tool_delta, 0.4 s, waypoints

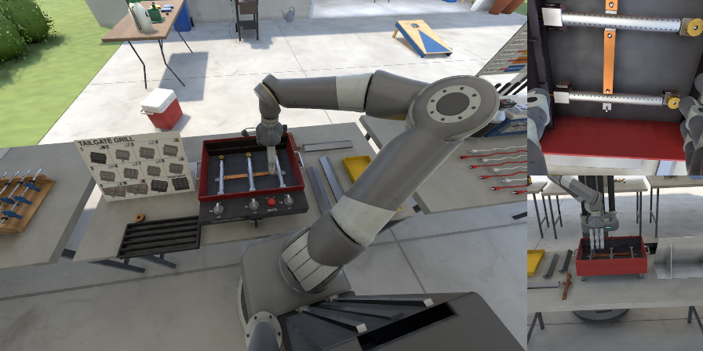R 21 570 505, 0 100 -1, -15 1 99, 147, tips 0 -86 178, 30 93 177, 0 84 179, -30 93 177. Base. Head -15 55. Camera 774, 0 82 57, 100 0 0

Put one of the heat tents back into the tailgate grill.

R491505500500500502505t500496498i500496502m500504499r500498501 B500500500 E499500
